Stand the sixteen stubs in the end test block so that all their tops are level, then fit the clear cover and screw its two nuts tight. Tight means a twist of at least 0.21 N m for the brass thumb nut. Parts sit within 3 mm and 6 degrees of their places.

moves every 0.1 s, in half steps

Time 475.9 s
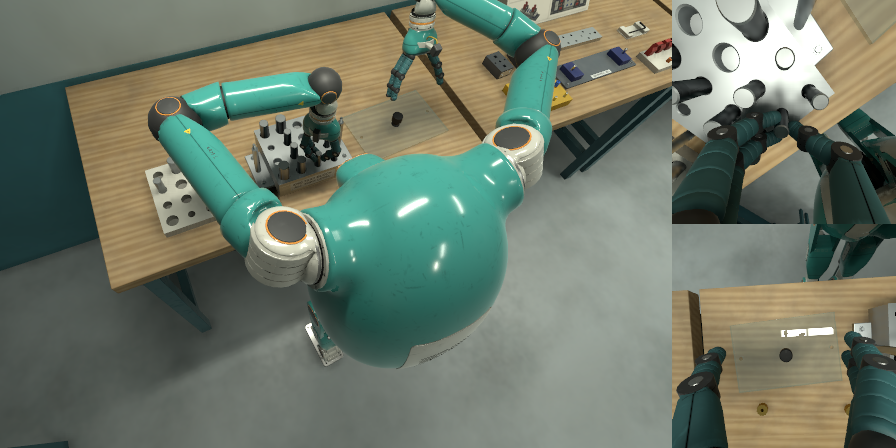C563 R570682442514594468409500459126t500425646i512574647m488574647e630644434 L508704400500600500594500465004t500511645i512489646m488492646e439646372

L499498502t500501500i500499500m500499500
L500494500t500502500i500498500m500498500
L502472501t500503500i500497500m500497500
L502448501t500504500i500496500m500496500
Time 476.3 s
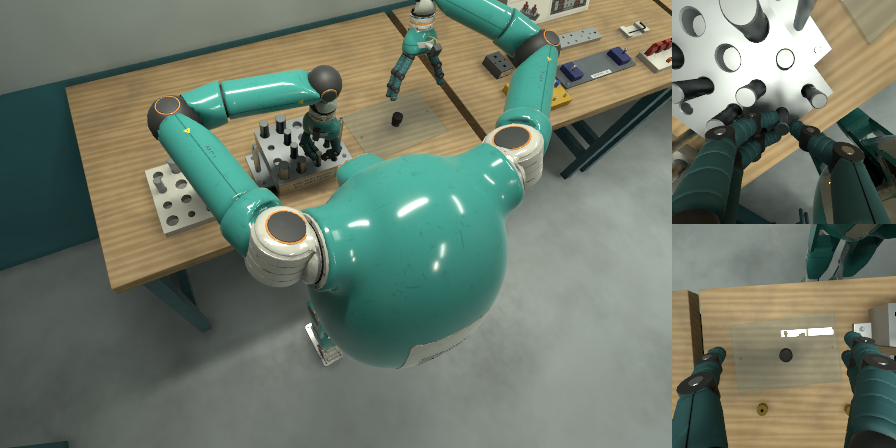C563 R570682442514594468409500459126t500425646i512574647m488574647e630644434 L508701400500600500594500465009t500514645i512486646m488490646e439644372

L498436499t500505500i500495500m500492500
L489436498t500504500i500497500
L463444498
L433456498
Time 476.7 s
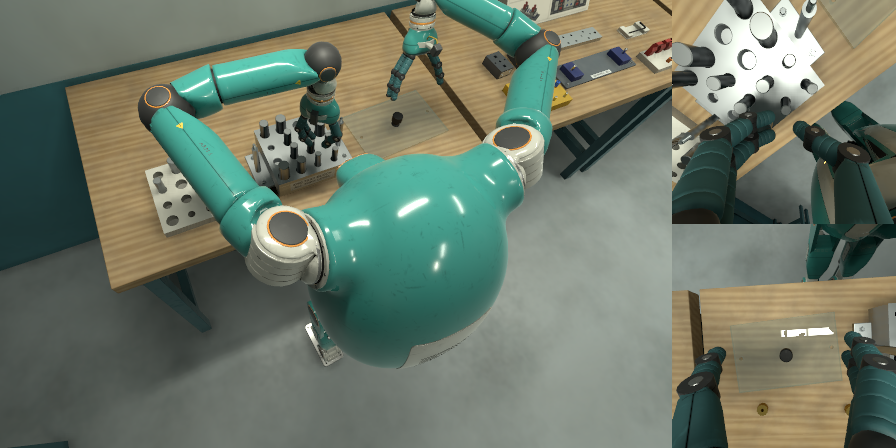C563 R570682442514594468409500459126t500425646i512574647m488574647e630644434 L505688400500600500594500465019t500519645i512482646m488483646e436637369

L407472493
L393484489
L392494488e441494417
L393502489e450494418
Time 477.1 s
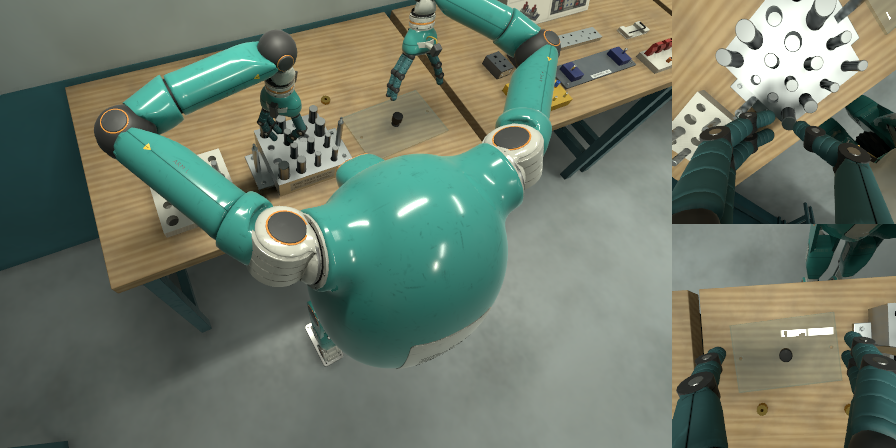C563 R570682442514594468409500459126t500425646i512574647m488574647e630644434 L483683398500600500594500465019t500519645i512482646m488482646e423635353

L393508489
L389510491
L389516491
L396522493
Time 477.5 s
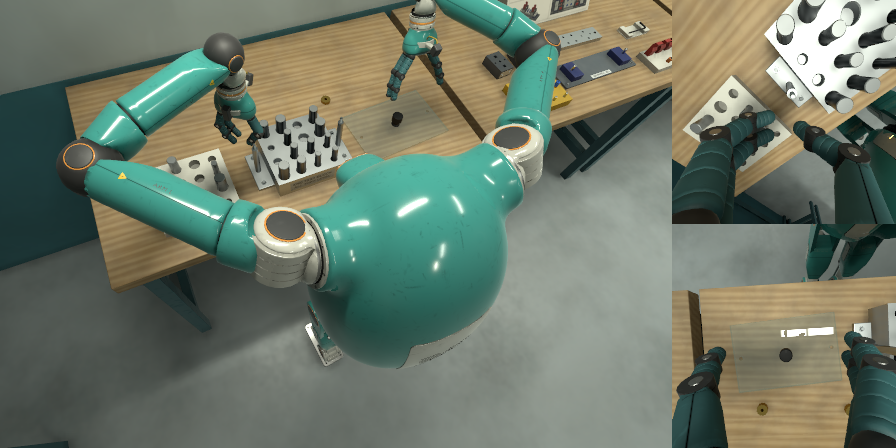C563 R570682442514594468409500459126t500425646i512574647m488574647e630644434 L462685396500600500594500465019t500519645i512482646m488482646e415635336

L406532495
L421542495
L451556495
L479568496
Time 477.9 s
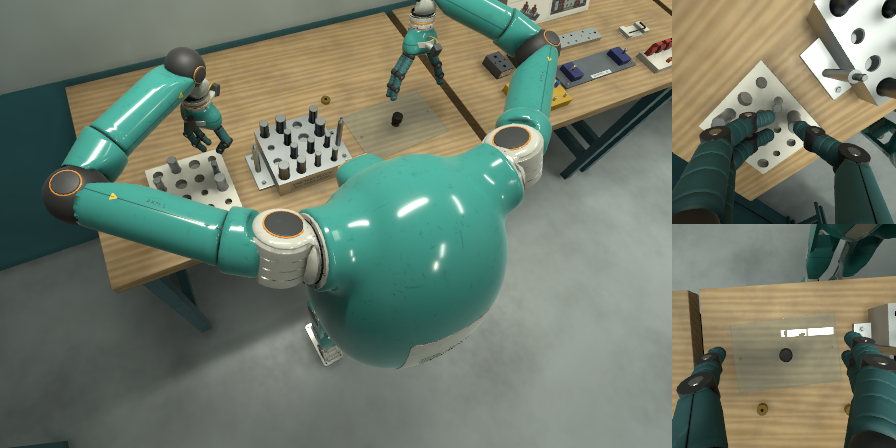C563 R570682442514594468409500459126t500425646i512574647m488574647e630644434 L443693395500600500594500465019t500519645i512482646m488482646e412639327

L494572498
L498568499
L500550500
L502530501
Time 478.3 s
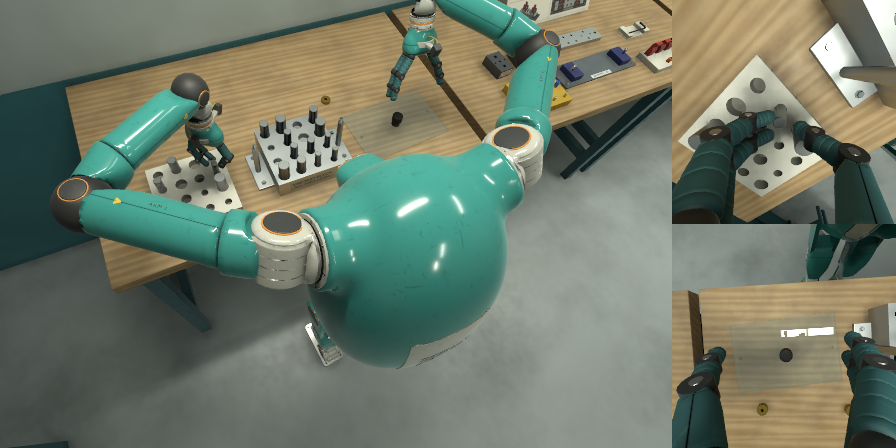C563 R570682442514594468409500459126t500425646i512574647m488574647e630644434 L441709395500600500594500465019t500519645i512482646m488482646e411645326

L502514501
L500504500
hold
hold
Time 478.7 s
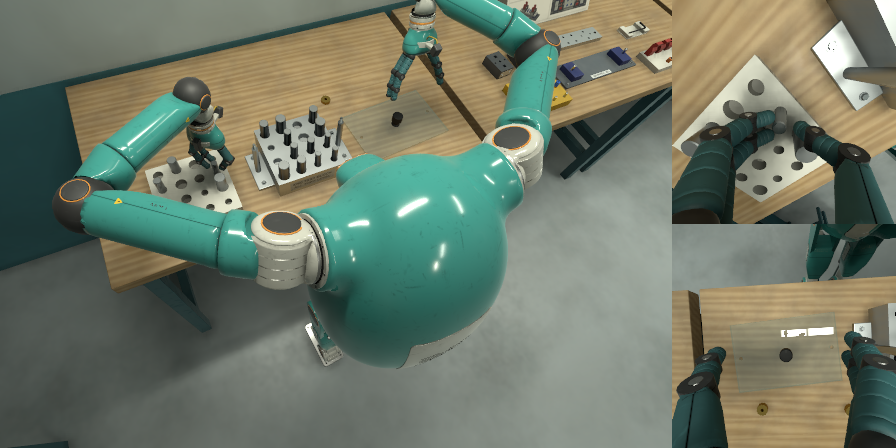C563 R570682442514594468409500459126t500425646i512574647m488574647e630644434 L441711395500600500594500465019t500519645i512482646m488482646e411646327

L499504502t500496500i500504500m500504500
L499510502
Li500504500m500504500
L500504500t500496500i500504500m500504500
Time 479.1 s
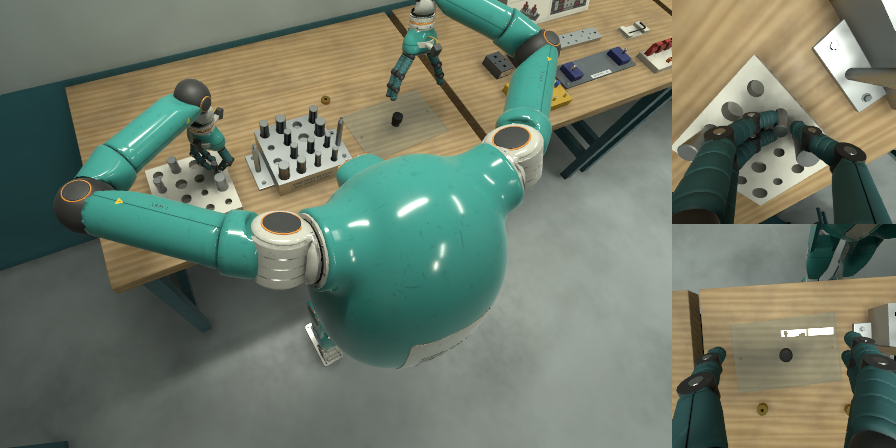C563 R570682442514594468409500459126t500425646i512574647m488574647e630644434 L441712395500600500594500465012t500515645i512486646m488485646e411647327

Lt500496500i500504500m500504500
Lt500496500i500504500m500504500
Lt500501500i500499500m500505500
Lt500497499i500503499m500503499
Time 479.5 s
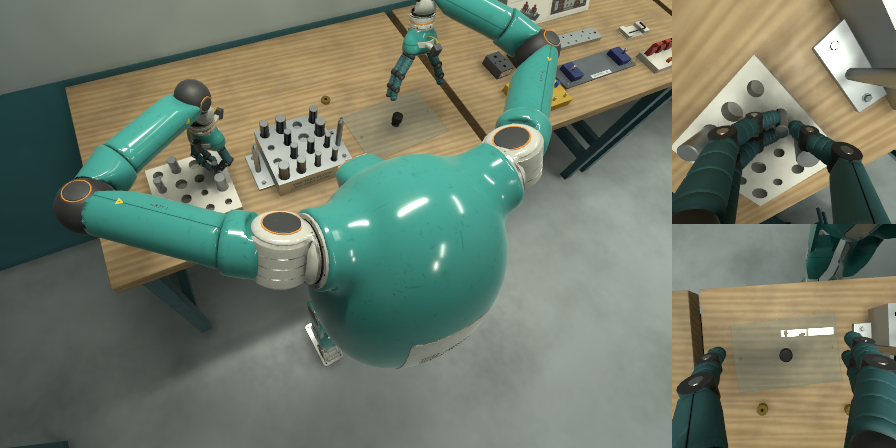C563 R570682442514594468409500459126t500425646i512574647m488574647e630644434 L441712395500600500594500465008t500514646i512488647m488488647e411647327

Lt500492496i500506497m500506497
Lt500489495i500508497m500506497
Lt500492497i500506498m500504498
Lt500492497i500506498m500505498
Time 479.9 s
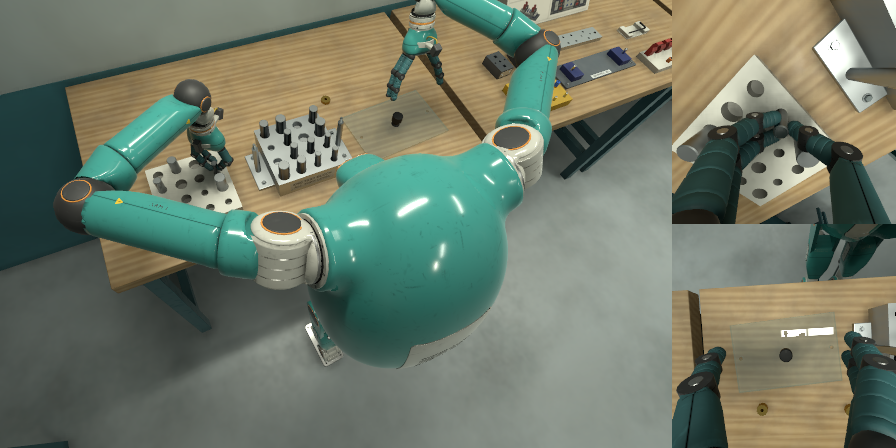C563 R570682442514594468409500459126t500425646i512574647m488574647e630644434 L441712395500600500594500465005t500512644i512489646m488489646e411647327

L500496500m500506498
L500476500t500492497i500507498e500482500
L503450502
L515430510i500507497m500507497
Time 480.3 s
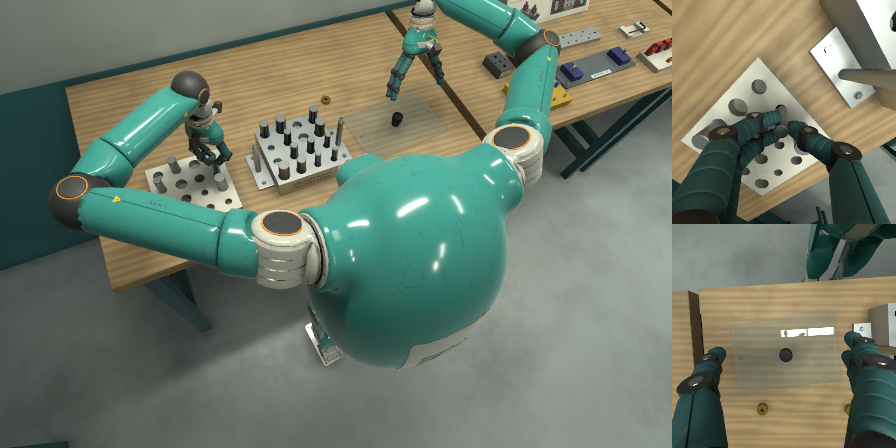C563 R570682442514594468409500459126t500425646i512574647m488574647e630644434 L441705395500600500594500465005t500511645i512489646m488489646e411643327

L530422519t500491496i500508497
L555434533t500490495i500509496m500508496
L576452541t500489495
L587466546
